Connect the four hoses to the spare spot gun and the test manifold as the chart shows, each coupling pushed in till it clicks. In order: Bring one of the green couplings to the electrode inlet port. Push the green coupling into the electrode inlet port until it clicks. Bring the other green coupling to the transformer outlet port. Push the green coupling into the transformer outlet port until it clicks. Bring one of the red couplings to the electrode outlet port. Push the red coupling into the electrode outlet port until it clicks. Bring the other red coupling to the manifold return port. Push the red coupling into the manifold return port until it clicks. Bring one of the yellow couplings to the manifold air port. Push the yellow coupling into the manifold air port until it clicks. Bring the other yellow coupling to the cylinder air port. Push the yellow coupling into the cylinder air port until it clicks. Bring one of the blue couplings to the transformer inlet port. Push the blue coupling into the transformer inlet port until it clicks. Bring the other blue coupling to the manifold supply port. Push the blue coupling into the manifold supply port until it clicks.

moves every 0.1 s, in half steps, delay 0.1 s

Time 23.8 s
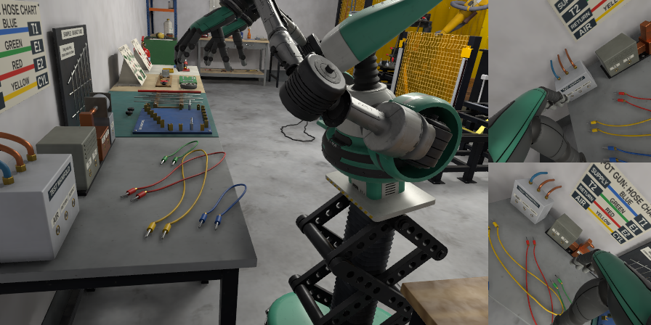C522 R486533547500600500404500473096t515488623i521606624m504606625r487607622l472604602e563525606 L476527472500600500596500527096t515512623i521394624m504394625r487393622l472396602e531528416

hold
B501498505
B503492518
B505485535
R496502504 B507478549
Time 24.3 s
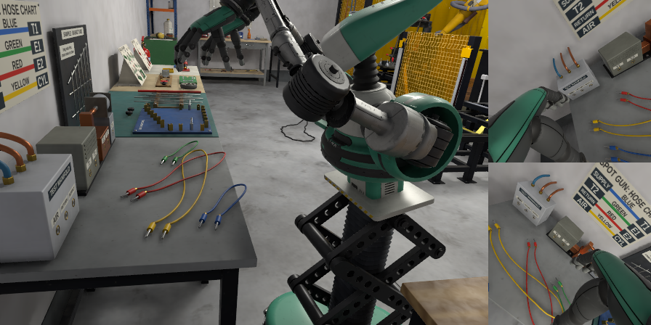C522 R483533544500600500405500470096t515488623i521606624m504606625r487607622l472604602e559525606 L476527469500600500595500530096t515512623i521394624m504394625r487393622l472396602e532528415

B509474559
B510472565
B510472566
B510475560
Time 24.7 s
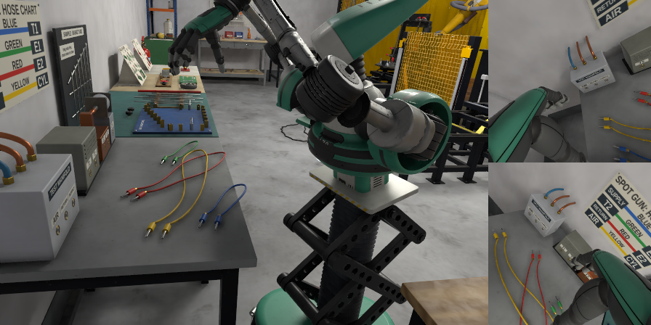C522 R467533533500600500412500453096t515488623i521606624m504606625r487607622l472604602e534525607 L474527457500600500588500547096t515512623i521394624m504394625r487393622l472396602e539528414

B508479549
B505485534
B502493517
hold
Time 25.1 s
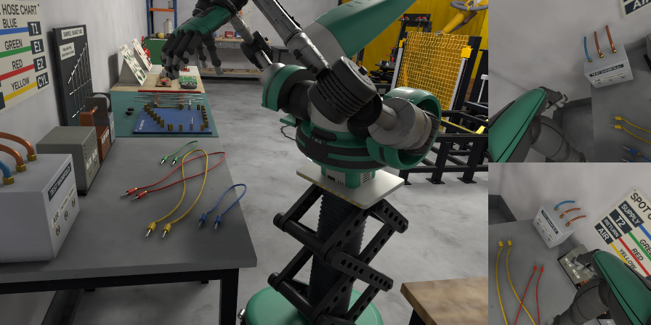C522 R457533522500600500418500442096t515488623i521606624m504606625r487607622l472604602e511525604 L473527448500600500582500558096t515512623i521394624m504394625r487393622l472396602e545528414

hold
hold
L499500501
hold
